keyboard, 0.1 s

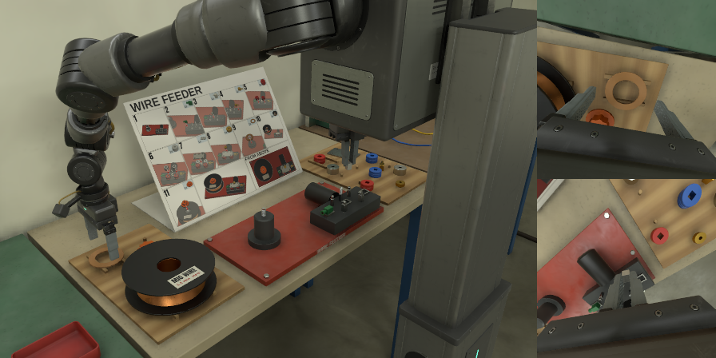R 216 591 1257, 0 100 0, 93 0 37, 13. L -399 673 980, 0 100 0, -66 0 75, 102. Base. Camera 731, -1 46 89, 100 1 0

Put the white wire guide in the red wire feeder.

R> a3 s19 q4 x13
